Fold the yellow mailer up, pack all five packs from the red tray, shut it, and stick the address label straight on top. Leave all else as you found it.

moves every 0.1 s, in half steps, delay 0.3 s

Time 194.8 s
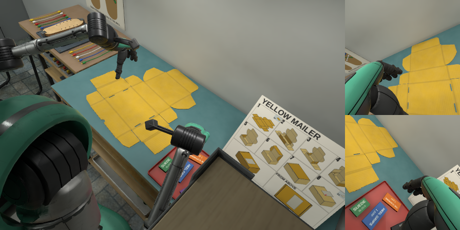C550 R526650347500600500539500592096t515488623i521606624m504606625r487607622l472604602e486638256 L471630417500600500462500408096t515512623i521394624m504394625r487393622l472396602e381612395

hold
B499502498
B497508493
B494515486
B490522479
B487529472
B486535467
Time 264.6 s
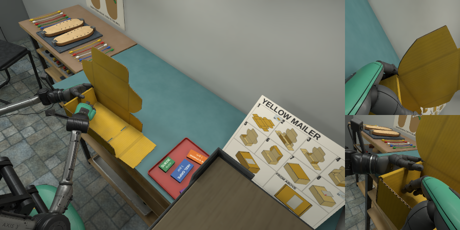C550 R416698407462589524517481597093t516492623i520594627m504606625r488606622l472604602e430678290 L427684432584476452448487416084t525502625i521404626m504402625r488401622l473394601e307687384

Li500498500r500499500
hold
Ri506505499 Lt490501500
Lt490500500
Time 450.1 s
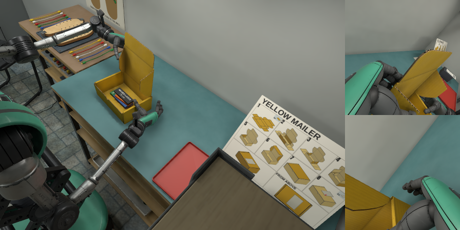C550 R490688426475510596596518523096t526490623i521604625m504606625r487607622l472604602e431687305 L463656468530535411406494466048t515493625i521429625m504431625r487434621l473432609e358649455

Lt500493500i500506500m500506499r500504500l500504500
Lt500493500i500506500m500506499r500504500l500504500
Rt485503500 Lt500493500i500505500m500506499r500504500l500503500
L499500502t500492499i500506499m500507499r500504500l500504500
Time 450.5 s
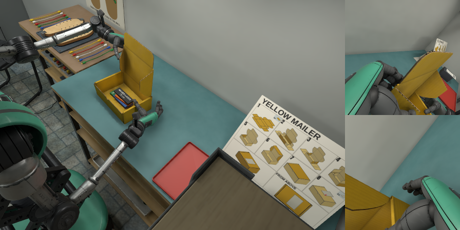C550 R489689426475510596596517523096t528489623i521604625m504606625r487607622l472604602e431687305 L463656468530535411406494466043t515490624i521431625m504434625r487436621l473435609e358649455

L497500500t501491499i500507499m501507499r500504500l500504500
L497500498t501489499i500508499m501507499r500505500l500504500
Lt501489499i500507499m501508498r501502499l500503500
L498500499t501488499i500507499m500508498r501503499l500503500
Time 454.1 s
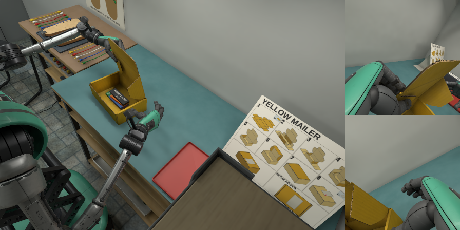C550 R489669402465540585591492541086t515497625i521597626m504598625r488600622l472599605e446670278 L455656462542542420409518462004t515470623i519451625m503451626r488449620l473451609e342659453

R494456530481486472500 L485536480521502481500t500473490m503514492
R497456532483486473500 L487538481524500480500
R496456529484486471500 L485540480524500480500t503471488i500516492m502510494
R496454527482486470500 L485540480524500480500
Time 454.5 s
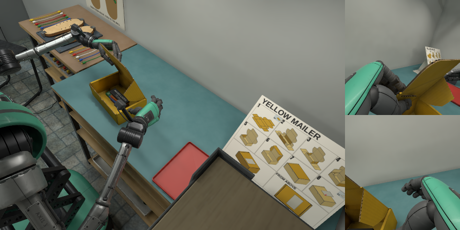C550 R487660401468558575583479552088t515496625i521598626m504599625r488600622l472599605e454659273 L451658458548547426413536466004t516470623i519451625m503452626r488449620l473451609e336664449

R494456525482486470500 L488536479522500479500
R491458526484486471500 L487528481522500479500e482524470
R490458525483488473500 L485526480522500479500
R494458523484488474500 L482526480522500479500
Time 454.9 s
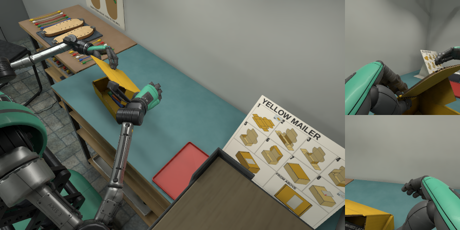C550 R486651406475574563571470564088t515495625i521598626m504599625r488600622l472599605e467650278 L447663454557550435421555474004t515471623i522452625m503450626r488449620l473451609e330670443

R497470515490492483500 L489518485514502488500t504471489m502513493
R499488504496496492500 L496510492507502497500
R500498500
hold
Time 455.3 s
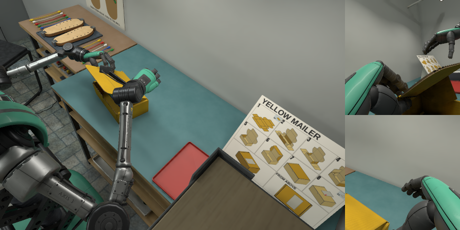C550 R484643411485585551558466574088t515495625i521598626m504599625r488600622l472599605e477644288 L444668451565550443431571483004t515470623i522452625m503450626r488449620l473451609e326676436

R495500504502502501500 L500506500499500502500
R465504522494512501500
R432506545487524498500
R411502559485532497500
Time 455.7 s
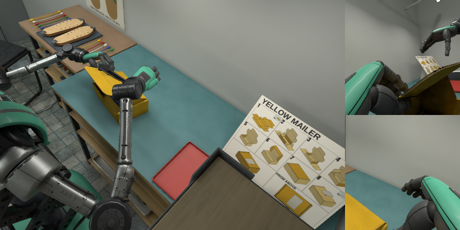C550 R484642411486585550557466574088t515495625i521598626m504599625r488600622l472599605e478643290 L444668450565550443432572485005t516471624i522452625m501450626r488450620l473451609e326676435

R403502564485534497500 Li497516492m504514492
R400504561483532496500
R401504560483530496500
R408508564490522497500 L502504501
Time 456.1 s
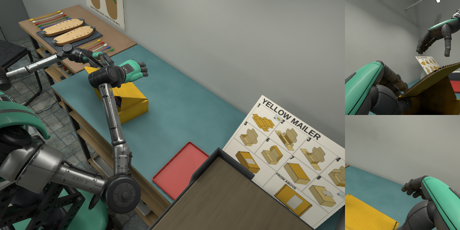C550 R473643419494589545568471567088t515495625i521598626m504599625r488600622l472599605e480651308 L444668450565550443432572485005t516471624i522452625m501450626r488450620l473451609e326677435

R415516567494510498500e458492608
R434530548e468500563
R452540522e477512525
R467550501e488524496
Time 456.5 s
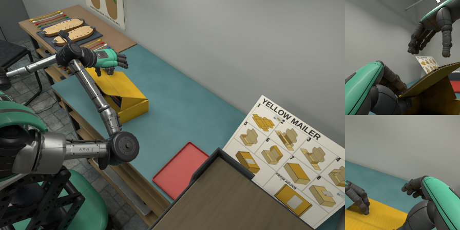C550 R452645432504593536580475554088t515495625i521598626m504599625r488600622l472599605e475653344 L444668450565550443432572485004t516470624i520451625m503450626r488450620l473451609e326676435

R477556491e494526481 L502504501
R490564493502500497500 Lt505470488i499514493
R502566501505500493500t500497499
R514564512506500492500t500497499
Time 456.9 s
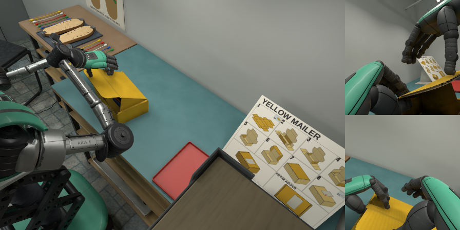C550 R440654438505593535581475554086t514497625i521598626m504599625r488600622l472599605e469654352 L444668450565550443432571485005t515471624i520452624m503450627r488450620l473451609e326676435

R523558519506500492500
R533550526505500493500 Lt507469487
R537542531503500495500e508500486
R528526522
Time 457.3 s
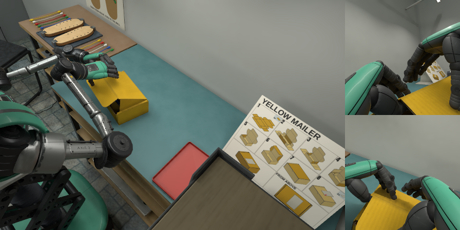C550 R441666439509592538580470553090t515494624i521598626m504599625r488600622l472599605e469659347 L444669450566550443432572484005t514471624i521453624m503450627r488449620l473451609e326677434

Rt500504501
R504504501t500505501 Lt507470488i498515492m502515491
R503502500t500506502
R504502501501500498500t500507502
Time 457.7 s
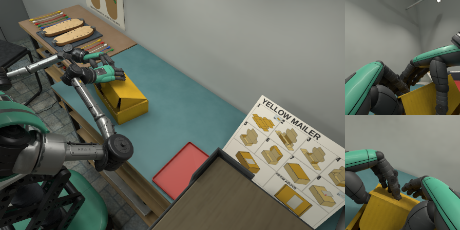C550 R447673444511591539579468552093t515491623i521598626m504599625r488600622l472599605e470659344 L444668451565550443432572484005t515471624i521452625m503450627r488449620l473451609e327677435

Rt500507502 Li499514493m501514492
Rt500507501
Rt500507501
R503502500t500507501 L498504496502500501500
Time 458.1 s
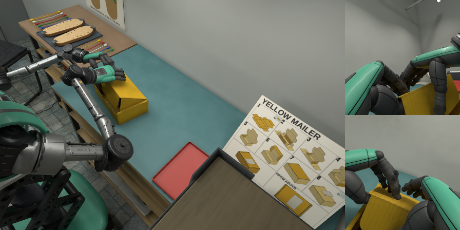C550 R447673444511591539579467553091t515492624i521598626m504599625r488600622l472599605e470659344 L444668451565550443432572484004t516471624i520452624m505451626r488449620l473451609e327677435

R498504499501502498500 L491514491509500491500
R494504498500504500500 L485526487517500480500
R492502494500504500500t500507501 L486534485519500477500
R494498488499502502500 L488534486518500478500
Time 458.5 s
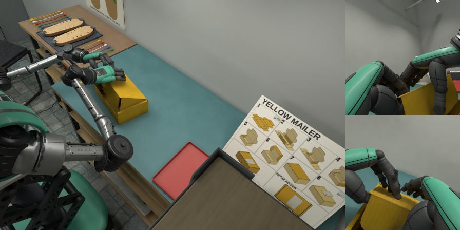C550 R447674444512591539579467552090t515494624i521598626m504599625r488600622l472599605e470660344 L444668450566550444433573486004t516471624i520452624m503450626r488449620l473451609e327677435

R500486473495500507500 L493524490511500488500
R505476459490500510500
R500480456484492506500t500500501
R496488460476484500500t500496500
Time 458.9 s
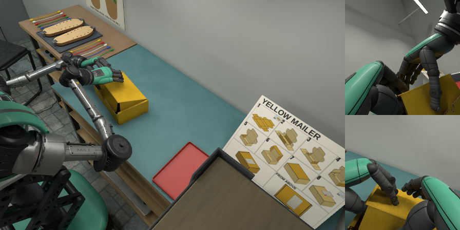C550 R445674442511592538580469551087t515497624i521598626m504599625r488600622l472599605e469661344 L442673448575544450447585495004t516470624i521451625m503450626r488449620l473451609e327681427

R494494464471480496500t500495499
R493498468473480496500 Lt506471488m502515491
R495508477481486496500
R494516484488494499500
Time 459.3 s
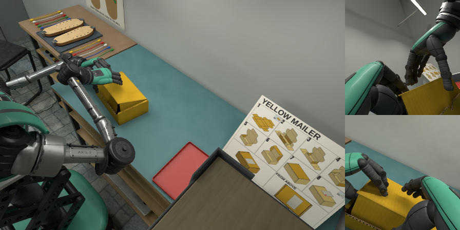C550 R444671433506596526577479561086t515498625i521598626m504599625r488600622l472599605e471659341 L442673448575544450448585496004t517470624i521451625m503450626r488449620l473451609e327682425

R496514492
hold
hold
hold
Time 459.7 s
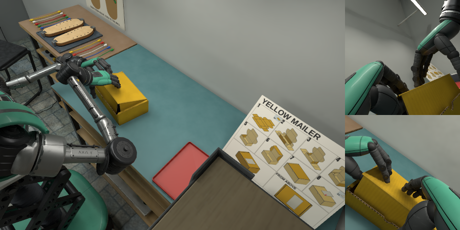C550 R443673428506599514571486569088t515495624i521598626m504599625r488600622l472599605e473657340 L442673448575544450448585496004t517470624i521451625m504450626r488449620l473451609e327682425

L499508502t503485496i499508497m500508496
Lt499500500i500501500m500501500
L498506503t500501500i500499500m500499500r500499500l500499500
L494506508t500501500i500498500m501499500r500498500l500498500
L481502523t500502499i500497500m500498499r500497500l500497500
L468498541m501499499r500496500l500496500
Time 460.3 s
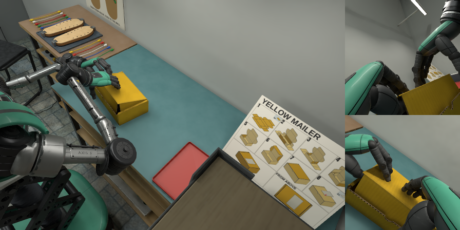C550 R443673428506599514571486569088t515495624i521598626m504599625r488600622l472599605e473658340 L441674448575544450447585496007t517471624i520450625m504449627r488449620l473451609e327682426

R498500499 L461494548t500506499i500488499m501491499r500491501l500489500
R498502499e504494498 L459492547t499505500i500485499m500486498r500490501l499485500e482484522
R500504497 L467488536t498504501i500488500r500490501l500489500
R498506496500498500500 L478486528t499499501i500496500m499494499r500494501l500493500
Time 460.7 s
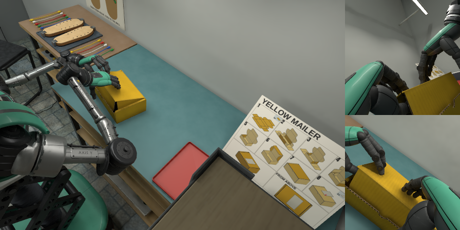C550 R443673428506599514571486569088t515495624i521599626m504599625r488600622l472599605e473658340 L437674455574544450447585496014t517475624i521446626m505446627r488446620l473447609e326681427

R498508496i500499500 L483486520t499496500m499500500l500497500
R500510497 L485484521t500494500i500502500
R501508498i500498500m500498501 L487482522t500495500
R501508498 L487484522t500496500
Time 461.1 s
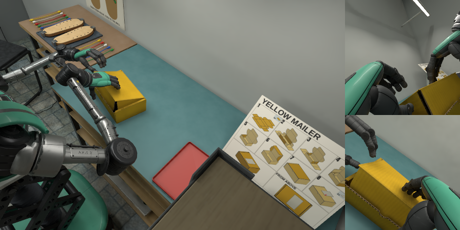C550 R443674427506599515570485570090t515495624i521600625m504600625r488600622l472599605e473657339 L430671462574544450447585496031t515479624i521433625m504433625r488434621l473433609e323678431

R500508497i500498500m500498501 L484484518
R500510497 L486486517
R497512498497498500500m499498500 L487486515
R497514498m499497500 L490488515
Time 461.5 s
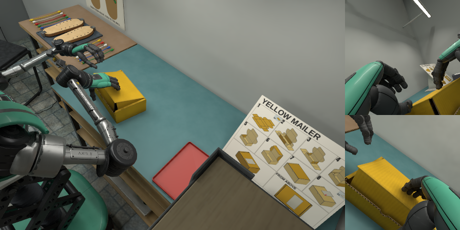C550 R443675427506599515570485570089t515495624i521599625m504599625r488600622l472599605e473657338 L428668466574544450447584496024t515473624i521435625m504434625r488434621l472432609e323677433

R496520495i500501500
R496528492 L499498504
R496532492
R498530496
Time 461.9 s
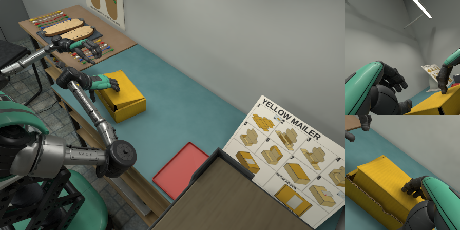C550 R442677427506599514569485570088t515495624i521598625m504600625r488600622l472599605e473658338 L425665470574544450447584496023t515472624i521435625m504434625r488434621l472432609e322675435

R498520499m500496500
hold
Rm500496501
L500500500
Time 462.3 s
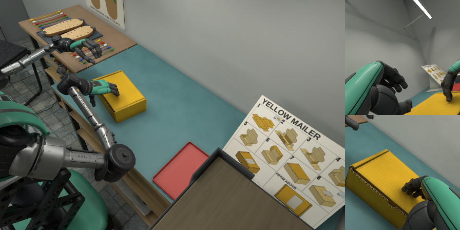C550 R441683426506599514569485570089t515495624i521599625m504599625r488599622l472599605e472660335 L425665470574545450447584496023t515472624i521435625m504434625r488434621l472432609e322675435

hold
R500504497499500502500
hold
Rm500495501 L500498500
R500504500
hold
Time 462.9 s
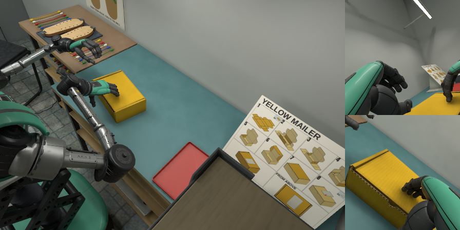C550 R441683426507599515569485570089t515495624i521599625m504600625r488599622l472599605e472660335 L425665470574544450447584496023t515472624i521435625m504434625r488434621l472432609e322675435

hold
R502480497t500503500i500496500r500497500l500486504 L500500500
R505454493t500509500i500491500m500491500r500492500l500480504
R506440492t500512500i500487500m500489499r500488500l500479503e514478512
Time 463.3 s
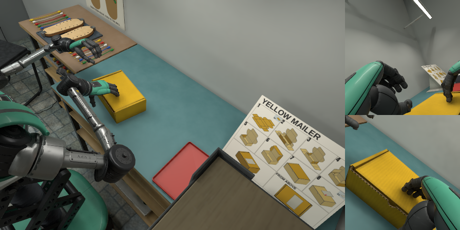C550 R441683426507599515569484570089t515495624i521599625m504599625r488599622l472599605e472660335 L425665470574545450447584496023t515472624i521435625m504434625r488434621l472432609e322675435

R503444490t500512500i500487500m500489499r500488500l500485501
R502464494t500512500i500487500m500488500r500488500l500494500
Rt500511500i500488500m500488500r500488500l501496500
Rt500511500i500488500m500488500r500488500
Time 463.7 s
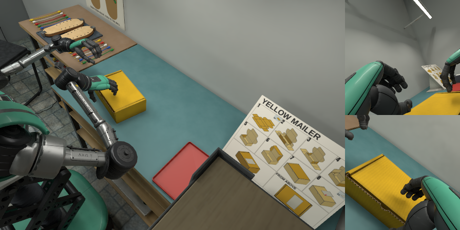C550 R442676424506599514570485570072t515503624i521590625m504590625r488592622l472579609e473658337 L425665470574545450447584496023t515472624i521435625m504434625r488434621l472432609e322675435

Rt500510500i500495500m500490500r500489500l500499500
Rt500504500i500495500m500495500r500495500
Rt500503500m500497500r500497500
R500500497i500498500
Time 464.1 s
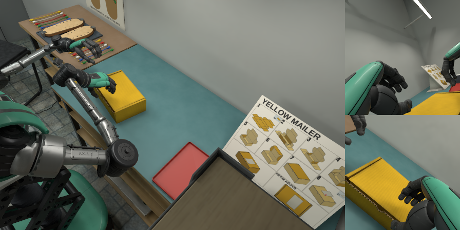C550 R442671424506599514570486570039t515519624i521572625m504573625r488575622l473572609e474656338 L425665470574545450447584496023t515472624i521435625m504434625r488434621l472432609e322675435

Rt501509498i500495499m500497499
Rt500501500i500499500m500500501
Rt500506499i500497500m500499500
Rt500498501i500502501m500501501
